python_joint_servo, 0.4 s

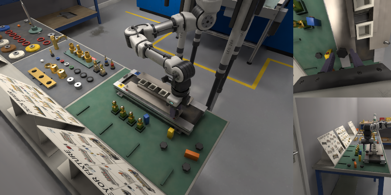R joints 42 81 -89 117 83 -95 165, 656 127 108, 0 0 -100, -100 0 0, 47. Torso joints 682. Base. Camera 1120 324 715, -54 -42 -73, -61 79 0
arm.servo_j([0.730, 1.412, -1.547, 2.044, 1.441, -1.660, 2.880])
arm.gripper.move(0.047)
torso.move(0.682)
base.move(0.000, 0.000, 0.000)

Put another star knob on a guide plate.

arm.servo_j([0.711, 1.449, -1.524, 2.009, 1.483, -1.663, 2.574])
torso.move(0.685)
